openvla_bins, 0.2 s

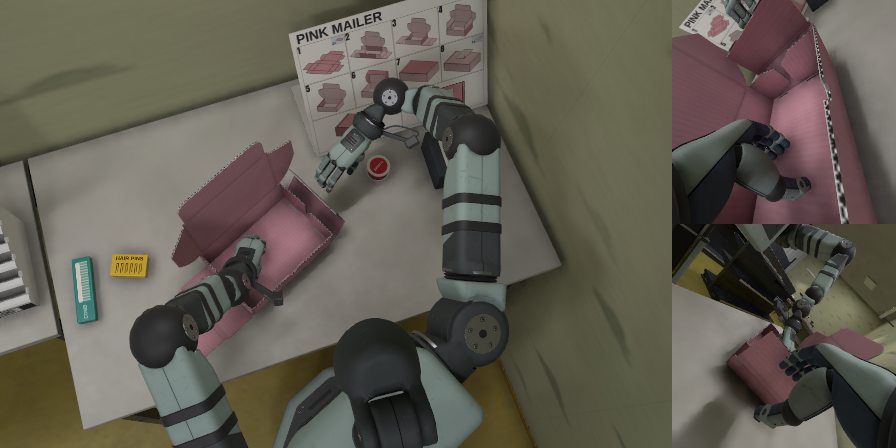R 7 -94 1334, -25 53 81, -67 51 -54, 56, tips 13 5 105, 18 74 106, 3 74 105, -11 74 102. L -166 83 1376, -1 32 95, -14 94 -32, 45, tips 13 -11 104, 18 -68 105, 4 -68 105, -10 -69 102. Base. Camera 2143, 0 -33 -95

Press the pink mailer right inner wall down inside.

121 136 125 128 128 128 178 128 128 128 128 128 128 128 128 128 128 128 128 128 128 128 128 128 128 94 128 128 128 128 128 128 128 128 128 128 128 128 128 128 128
